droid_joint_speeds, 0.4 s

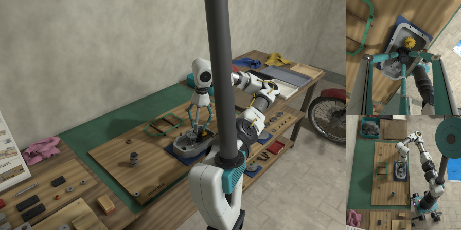R joints 136 93 -96 132 -73 110 56, 323 -345 109, 0 0 -100, -97 23 0, 36, tips 0 -24 199, 21 12 200, -21 12 199. Torso joints 181. Base. Camera -107 584 872, 43 -70 -56, -84 -54 3

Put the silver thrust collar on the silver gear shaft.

[0.03, -0.03, 0.05, -0.03, 0.06, 0.05, 0.02, 0.79, 0.000, 0.000, 0.003, 0.000, 0.000, 0.000, 0.000, 0.000, 0.000, 0.000, 0.000, 0.000, 0.000]
